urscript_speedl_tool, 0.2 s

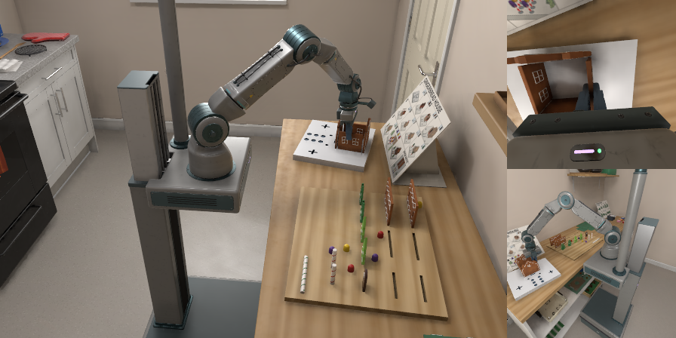R 367 894 1599, 10 99 -4, -34 0 -94, 6. Base. Camera 984, -1 55 84, 100 1 0

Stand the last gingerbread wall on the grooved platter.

speedl(in_tool([0.002, -0.001, 0.011, 0.00, 0.00, 0.00]), a=5)
rq_move(244)
set_base([0.000, 0.000, 0.00])
